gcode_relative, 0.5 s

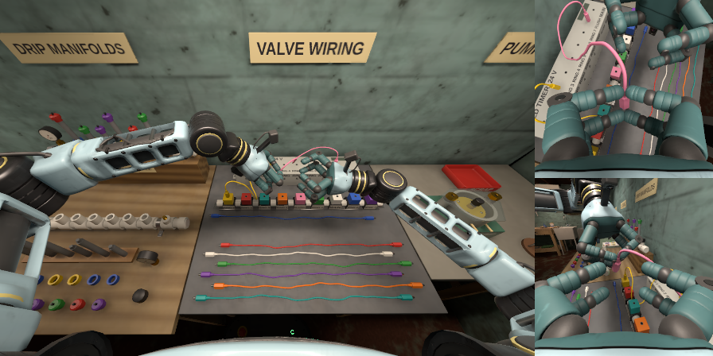R 455 -81 242, 21 98 0, 98 -21 -1, 39, tips 19 -27 112, 19 28 112, -19 27 112, -19 -27 112. L 454 -28 225, 17 -63 -76, -96 -27 1, 0, tips 18 9 109, 19 -8 109, -19 -5 110, -19 6 110. Base. Head 0 49. Camera 132 -1 591, 66 0 -75, 0 -100 0

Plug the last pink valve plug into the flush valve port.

T1 G91 G1 X-0.3 Y0.3 Z0.3 A0.0 B0.0 C0.0 S38.3
T2 G91 G1 X-1.1 Y-0.6 Z0.4 A-16.0 B-4.6 C0.4 S0.0
